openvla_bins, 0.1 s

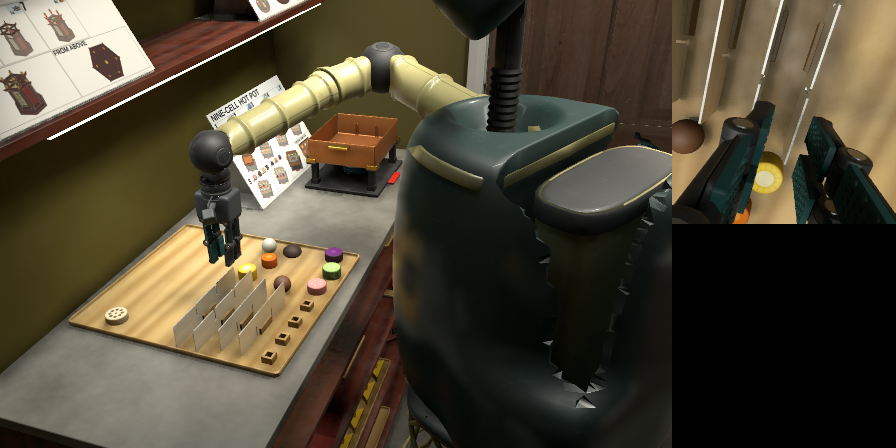R -238 61 1390, 3 88 48, -93 -15 34, 26. Base. Camera 828, -3 -88 -47

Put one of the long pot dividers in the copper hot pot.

121 140 120 129 129 127 59 128 128 128
